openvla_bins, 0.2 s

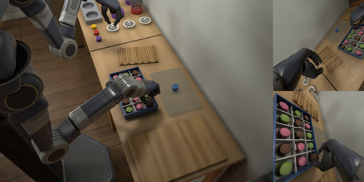R 58 37 975, 31 67 68, 42 -74 53, 13, tips 15 27 124, 15 65 126, 6 43 69, -10 40 62, -22 40 56. L -114 -326 1062, 0 61 79, -100 -4 3, 13, tips 15 -33 124, 24 -61 126, 6 -61 126, -10 -40 66, -22 -39 59. Base. Camera 852, 0 -61 -79

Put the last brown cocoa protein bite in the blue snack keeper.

129 135 137 128 128 128 0 128 128 128 128 128 128 128 128 128 128 128 128 128 128 128 128 128 128 128 128 128 35 128 128 128 128 128 128 128 128 128 128 128 128 128 128 128 128 128 128
